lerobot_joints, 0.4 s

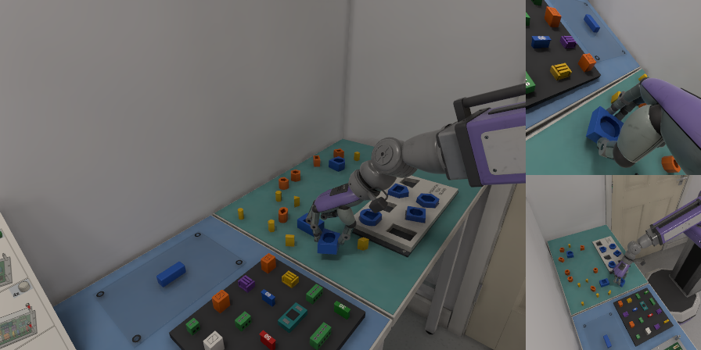R joints 6 65 14 29 -34 -46, 595 11 797, 0 0 -100, 93 35 1, 34, tips 15 22 122, 23 71 123, 6 72 123, -8 28 66, -17 31 57. Torso joints 706. Base. Camera 278 510 1272, 63 -62 -47, -72 -69 -6
{"j1.pos": 5.6, "j2.pos": 65.0, "j3.pos": 13.6, "j4.pos": 28.9, "j5.pos": -34.1, "j6.pos": -46.0, "grip.pos": 37, "thumb_x.pos": 14.8, "thumb_y.pos": 22.1, "thumb_z.pos": 121.6, "index_x.pos": 23.5, "index_y.pos": 71.2, "index_z.pos": 123.0, "middle_x.pos": 5.8, "middle_y.pos": 71.7, "middle_z.pos": 122.6, "ring_x.pos": -7.8, "ring_y.pos": 28.1, "ring_z.pos": 65.7, "little_x.pos": -16.8, "little_y.pos": 30.8, "little_z.pos": 57.4, "t1.pos": 705.7, "forward.pos": 0.0, "left.pos": 0.0, "turn_left.pos": 0.0}

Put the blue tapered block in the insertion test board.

{"j1.pos": 5.3, "j2.pos": 66.4, "j3.pos": 8.6, "j4.pos": 23.1, "j5.pos": -33.1, "j6.pos": -36.2, "grip.pos": 21, "thumb_x.pos": 17.2, "thumb_y.pos": 47.4, "thumb_z.pos": 112.9, "index_x.pos": 22.3, "index_y.pos": 56.8, "index_z.pos": 120.0, "middle_x.pos": 5.4, "middle_y.pos": 59.3, "middle_z.pos": 118.6, "ring_x.pos": -8.0, "ring_y.pos": 27.9, "ring_z.pos": 65.1, "little_x.pos": -16.2, "little_y.pos": 30.6, "little_z.pos": 58.5, "t1.pos": 705.7, "forward.pos": 0.0, "left.pos": 0.2, "turn_left.pos": 0.0}
